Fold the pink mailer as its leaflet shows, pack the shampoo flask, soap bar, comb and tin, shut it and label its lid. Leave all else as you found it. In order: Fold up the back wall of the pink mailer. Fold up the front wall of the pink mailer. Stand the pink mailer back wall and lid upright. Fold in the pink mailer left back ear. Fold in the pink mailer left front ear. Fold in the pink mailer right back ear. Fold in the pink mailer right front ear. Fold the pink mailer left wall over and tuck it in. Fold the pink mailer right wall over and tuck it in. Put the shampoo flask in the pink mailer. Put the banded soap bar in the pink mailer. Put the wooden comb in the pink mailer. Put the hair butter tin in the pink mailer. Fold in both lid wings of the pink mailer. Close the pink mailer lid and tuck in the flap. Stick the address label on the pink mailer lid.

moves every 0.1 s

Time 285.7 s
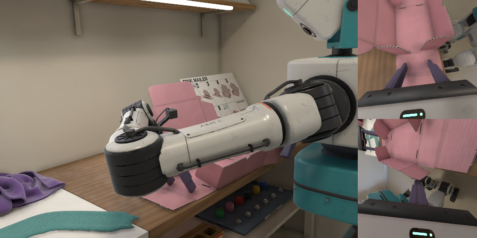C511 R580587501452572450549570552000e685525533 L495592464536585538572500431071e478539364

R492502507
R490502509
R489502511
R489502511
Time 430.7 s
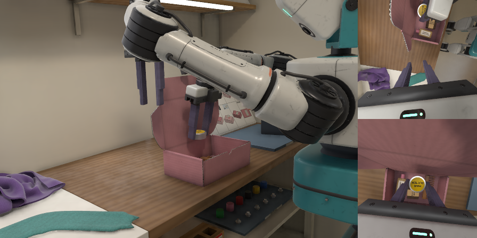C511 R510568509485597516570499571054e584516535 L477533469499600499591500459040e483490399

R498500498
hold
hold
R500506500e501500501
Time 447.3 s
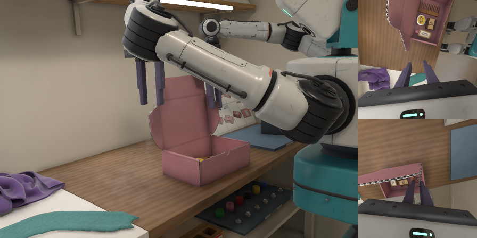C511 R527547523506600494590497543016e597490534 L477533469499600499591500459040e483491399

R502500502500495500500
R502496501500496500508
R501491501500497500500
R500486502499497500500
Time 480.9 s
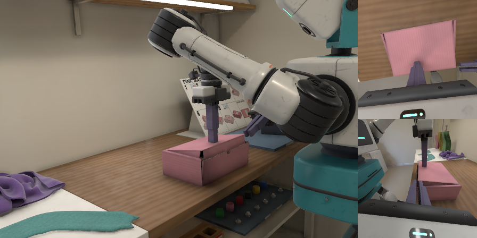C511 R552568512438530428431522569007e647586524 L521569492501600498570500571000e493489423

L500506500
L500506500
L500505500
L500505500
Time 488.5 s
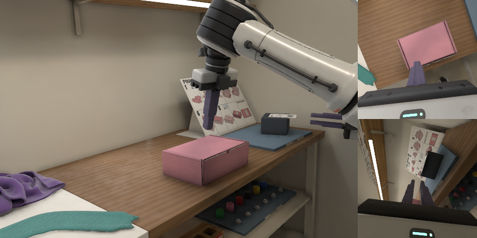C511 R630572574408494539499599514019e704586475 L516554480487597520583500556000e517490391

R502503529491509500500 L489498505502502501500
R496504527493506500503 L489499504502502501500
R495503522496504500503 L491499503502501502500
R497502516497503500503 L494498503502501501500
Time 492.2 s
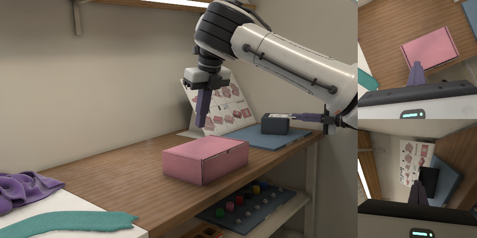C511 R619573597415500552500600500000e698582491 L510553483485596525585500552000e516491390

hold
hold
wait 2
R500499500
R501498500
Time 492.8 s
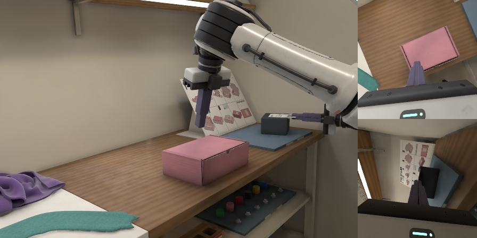C511 R619573597415500552500600500000e698582491 L510553483485596525585500552000e516491390

R501498500
R501497499
R502497499
R503496499
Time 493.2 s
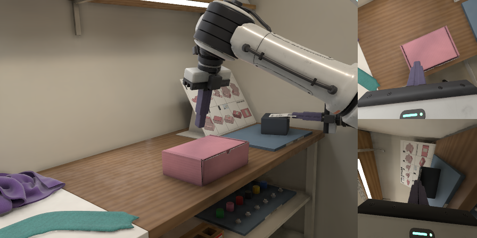C511 R620572597415500552500600500000e698582491 L510553483485596525585500552000e516491390

R503495499
R502495498
R502495498
R502495499
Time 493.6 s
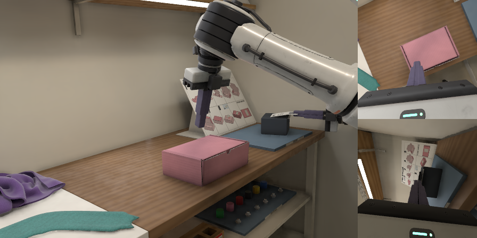C511 R621569596415500552499600499000e700581490 L510553483485596525585500552000e516491390

R502496499
R502496499
hold
R501498500
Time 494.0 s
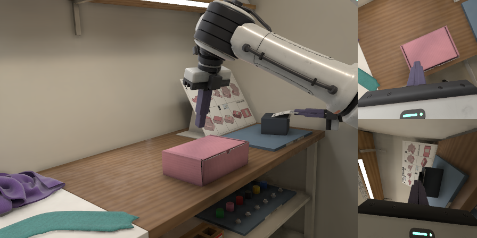C511 R621568596415500552500600499000e701580490 L510553483485596525585500552000e516491390

hold
R500500500
hold
hold
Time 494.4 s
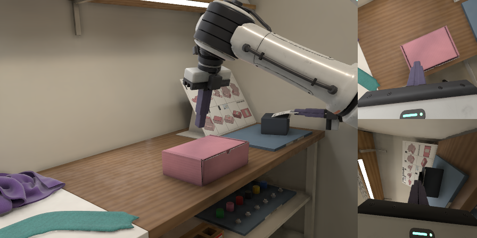C511 R621568596415500552499600499000e701580490 L510553483485596525585500552000e516491390

R500495499
R500488497499500499500
R500482494499500498500
R499480491499500498500
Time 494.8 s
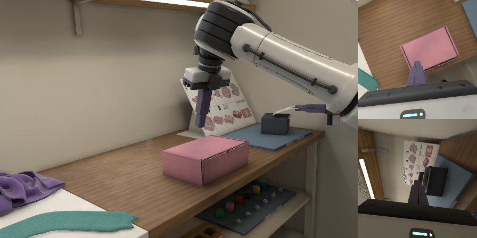C511 R621562594415502552501600498000e704577491 L510553483485596525585500552000e516491390

R494482487499502498500
R488486483499503498500
R483491479499503498500e524475498
R480495478498504498500
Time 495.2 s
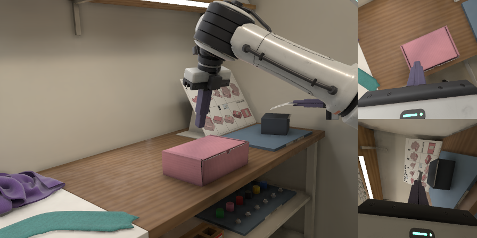C511 R617557587417505555504600497000e714568489 L510553483485596525585500552000e516491390

R482498481
R486499485499501499500e511474505
R489499488499502499500
R489498487
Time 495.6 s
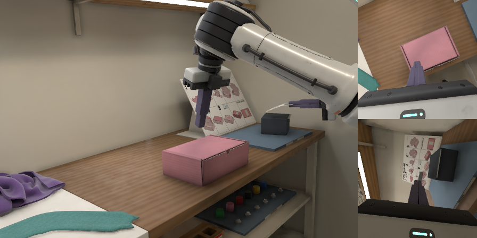C511 R610556580419508558506600495000e720555491 L510553483485596525585500552000e516491390

R486498485499502500500
R481498481499503498500
R476497476499504498500
R475497474498505498500
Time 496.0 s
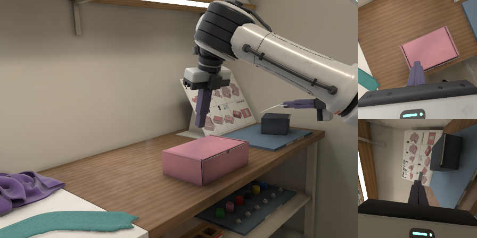C511 R602555571422510562508599493000e710574488 L510553483485596525585500552000e516491390

R475496474499505498500
R475497474499504498500e469523500
R475498474499503498500
R475498474500503499500
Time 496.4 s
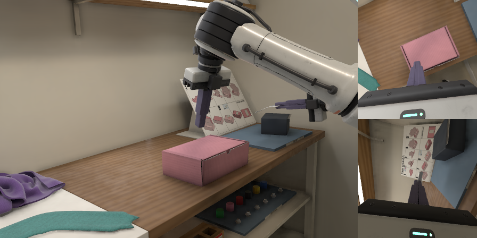C511 R589554558427514567510599490000e695586487 L510553483485596525585500552000e516491390

R475498474500502500500
R474499474500502500500
R474500474500502500500e466515495
R474500474500502500500
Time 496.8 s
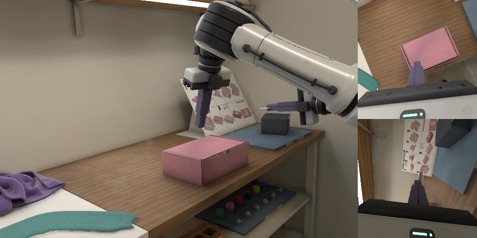C511 R577553547430514570509599490000e679594485 L510553483485596525585500552000e516491390

R474499474500502500500
R474498473500502500500
R475499473500502500500e464507487
R475500474500502500500
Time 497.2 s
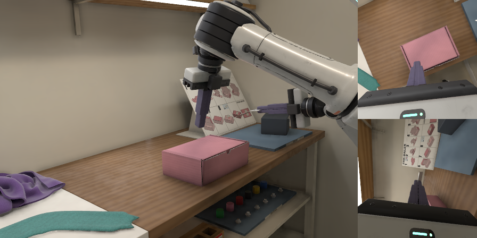C511 R566553535433514573509599490000e662599479 L510553483485596525585500552000e516491390

R476500475500502500500
R476500475e471502485
R476500475500501500500
R476500477
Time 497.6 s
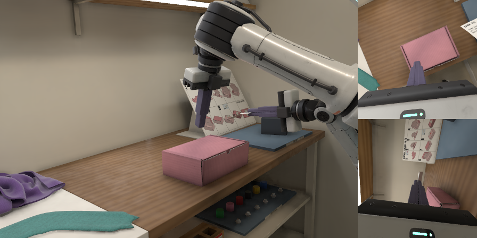C511 R555553524434514574509599489000e649601471 L510553483485596525585500552000e516491390

R475500477499501500500e476498486
R476500477
R476501478500501500500
R476501478
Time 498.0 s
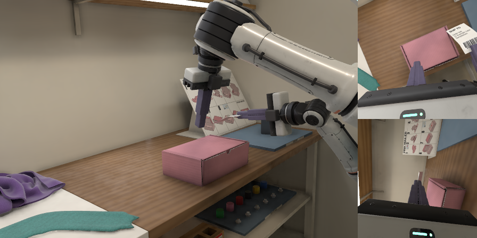C511 R546553515436514575509599489000e638600464 L510553483485596525585500552000e516491390

R476500478e480496488
R477500478500501500500e480495491
R477500478e480493496
R477501478
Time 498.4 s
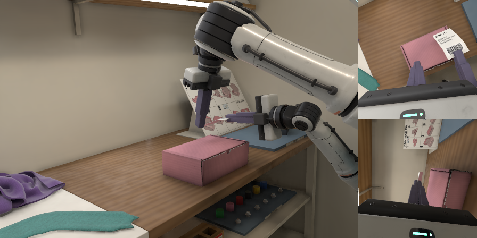C511 R534553504437514576508599489000e629598460 L510553483485596525585500552000e516491390

R478500480500500500500e483492494
R483500483500501500500e485492499
R489500489
R494501495
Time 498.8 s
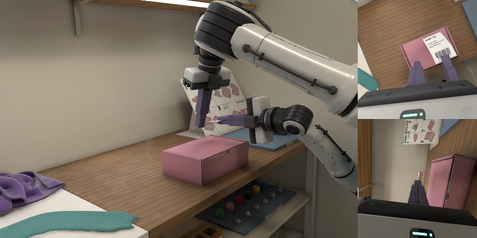C511 R527553498438514577508599489000e623595459 L510553483485596525585500552000e516491390

hold
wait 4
R500500501
hold
hold
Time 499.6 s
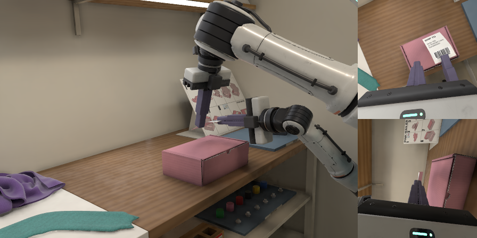C511 R527553498438514577508599489000e623595458 L510553483485596525585500552000e516491390

R500503501 L498502503500499500514
R499506501 L496505506500497500511
R498509501 L495508510499496500500
R498511501 L493509513499495500508
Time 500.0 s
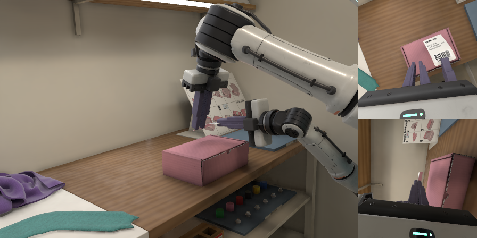C511 R526555498438514577508599489000e624595458 L509555485484596524583500556011e517493394

R498512502500500499500 L493509514500494500500
R498513502 L493510513500494500515
R498513501e506502504 L493510513500495500500
R498512501501500500500 L493509513500495500504
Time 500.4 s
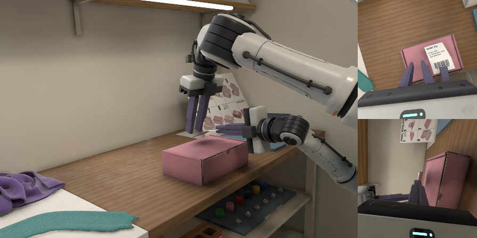C511 R526561499438514577509599489000e627596459 L505559491483596522578500562026e519496401

R499509501 L494508511500495500500
R499507500 L496505508500497500500
L498502504
hold
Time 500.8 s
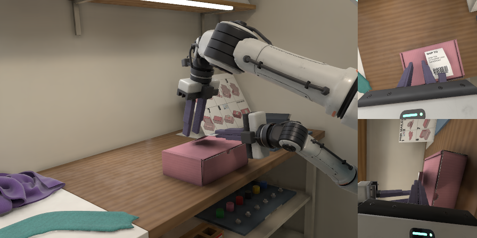C511 R525564500438514577509599490000e628597460 L504562495482596520575500566030e521498406

L500500500
hold
R500500501
R500501501
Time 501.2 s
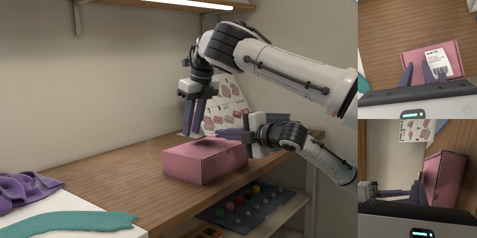C511 R525564500438514577509599490000e628597460 L504562495482596521575500566030e521498406

R500502501
R500503501
R500504501
R501505501500499499500
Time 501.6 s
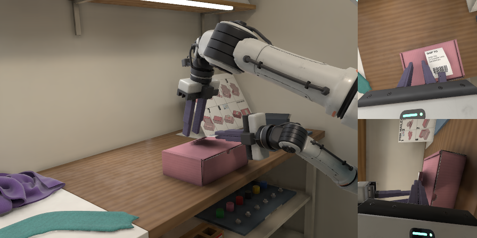C511 R525565500438514577509599490000e629597460 L504562495482596521575500566030e521498405

R501505500499499499500
R501505500499500499500
R501506499499500499500
R502506498498500498500
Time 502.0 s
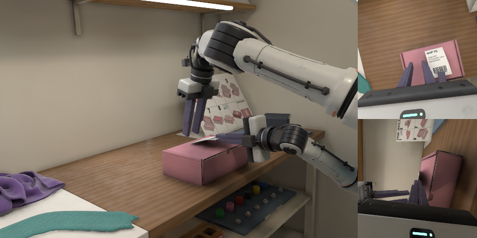C511 R526568500438516576511599488000e630598460 L504562495482596521575500566030e521498405

R502506498498500498500
R501505499498500498500
R500505500
R500504500499500499500
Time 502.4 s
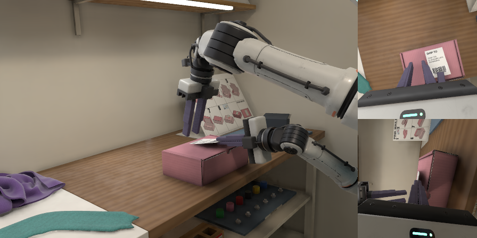C511 R526570499438520576514598486000e630598459 L504562495482596521575500566030e521498405

R501504499499500499500
hold
hold
hold
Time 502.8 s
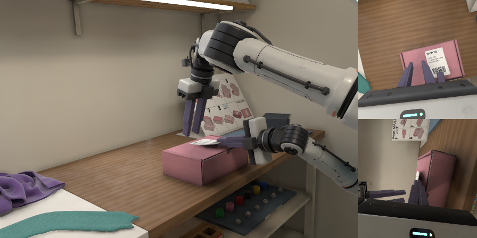C511 R526571499438521576514598485000e630598458 L504562495482596521575500566030e521498405

L502501504
L504502508
R501500500 L507504512e510501513
R501500499 L509505515
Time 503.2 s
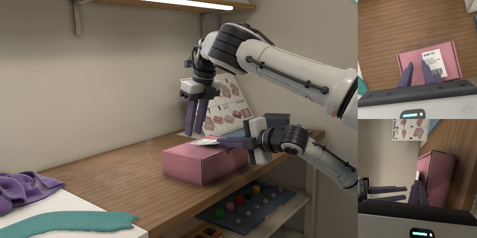C511 R527571499438520576514598485000e630598458 L506563499482596520575500566030e523499409

L510505517
R500500498 L511505517
L511506517
L510505517
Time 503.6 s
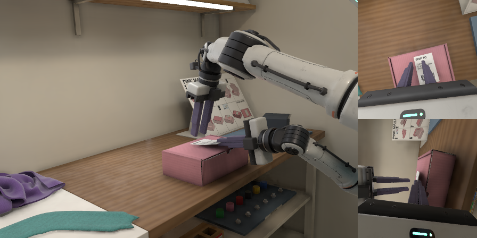C511 R527571498438520576514598485000e630598458 L511565507482596520575500566030e529502416

R501500499 L508504514
L505503510
L502501505
L501500502
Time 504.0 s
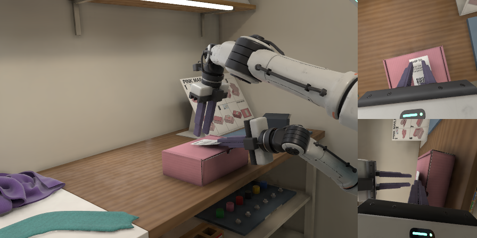C511 R527571498438521576514598485000e630599458 L513566510482596520575500566030e533505421

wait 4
L499500500
hold
hold
hold
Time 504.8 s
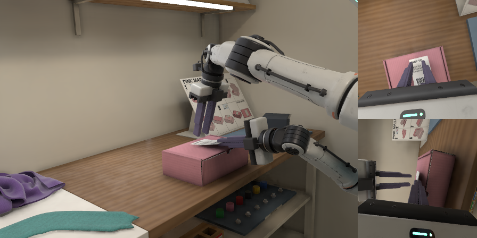C511 R527571498438521576514598485000e630599458 L513566510482596521575500566030e533505421

L499505504
L499511507
L499513508
L499511507
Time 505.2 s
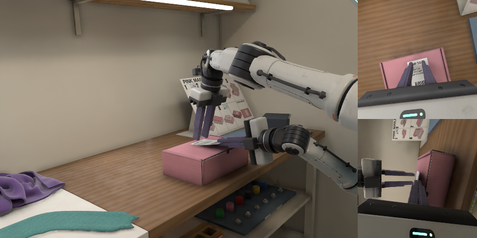C511 R527571498438521576514598485000e630599458 L512570513482596520575500566030e535508424

L499507504
hold
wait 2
L500500500
L500501500
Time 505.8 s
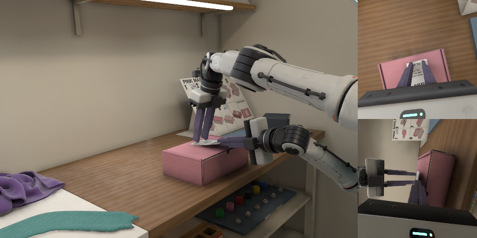C511 R527571498438521576514598485000e630599458 L512572514482596521575500566030e536510425

L500503500
L500504500
L500503500
L500502500
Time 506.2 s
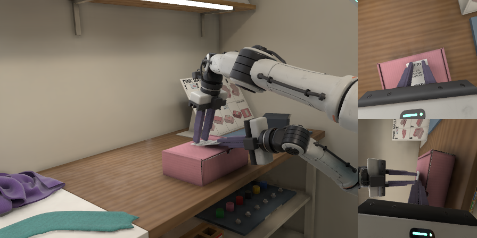C511 R527571498438521576514598485000e630599458 L512573514482596521575500566030e536510425

L500503500
L500504500
L500500500
hold
hold
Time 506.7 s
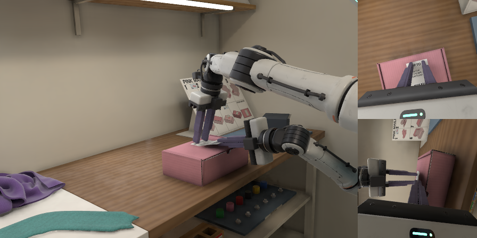C511 R527571498438520576514598485000e630599458 L512573514482596520575500566030e536510425

hold
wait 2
L499501501
L499503501
L500505500
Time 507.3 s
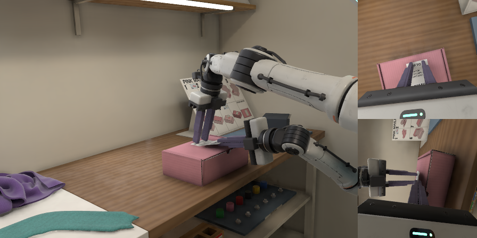C511 R527571498438520576515598485000e630599458 L512573514482596521575500566030e536511425

L500505500
L500505500
L500505500
hold
L500506500
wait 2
R500500500500500500514
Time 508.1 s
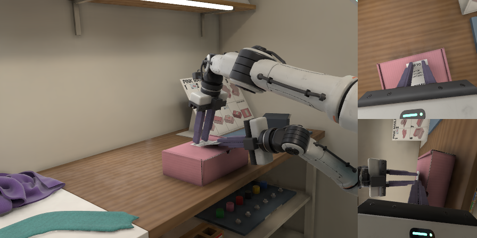C511 R527571498438520576515598486000e630599458 L512574514481596521575500566030e536511425

R500500500500500500508
hold
hold
R500500500
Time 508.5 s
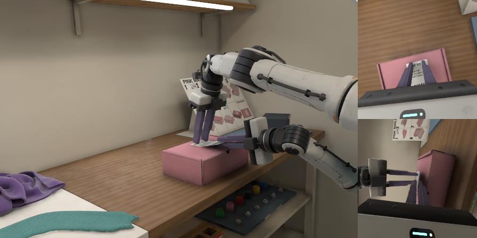C511 R527571498438520576515598486006e630599458 L512574514482596521575500566030e536511425

hold
hold
hold
R500500500
R500500499e499499504
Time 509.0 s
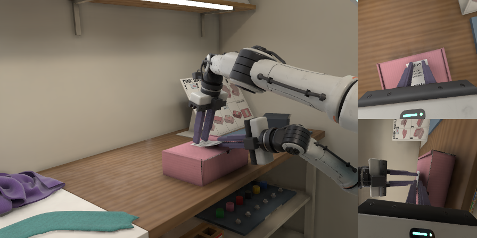C511 R527571498438520576515598486006e630599458 L512574514482596521575500566030e536511425

R501500498e500499508
R503499497e500499509
R504499496
R505498493
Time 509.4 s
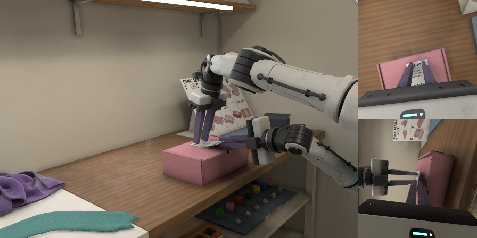C511 R528570497438520576515598486006e631598460 L512574514482596521575500566030e536511425

R508498493e503501499
R510497496
R513497500500499500504
R516497505500497500500
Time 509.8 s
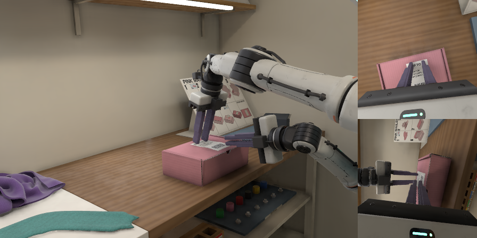C511 R533568494437520575515598486006e633599460 L512574514482596521575500566030e536511425

R519495510500495501506
R522494514501494501500e526505519
R523494517501495501509
R523494517500495501500
